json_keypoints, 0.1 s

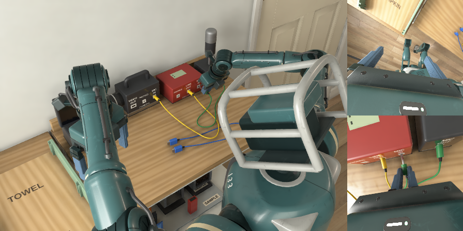R 517 -458 40, 41 -13 -90, -29 -96 1, 13. L 347 231 360, 0 0 -100, 0 -100 0, 110. Base. Camera -124 591 988, 46 -59 -66, -80 -60 -1
{"right": {"points": [467.8, -441.7, 148.2, 521.4, -441.7, 39.5, 511.8, -473.7, 39.9]}, "left": {"points": [347.0, 230.6, 480.0, 347.2, 165.6, 360.0, 347.0, 295.6, 360.0]}, "base": [0.0, 0.0, 0.000]}

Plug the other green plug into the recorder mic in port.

{"right": {"points": [468.8, -442.3, 148.1, 520.8, -448.3, 39.6, 515.0, -467.9, 39.8]}, "left": {"points": [347.1, 230.7, 479.9, 347.4, 165.7, 359.9, 347.1, 295.7, 359.9]}, "base": [-0.1, 0.0, 0.000]}
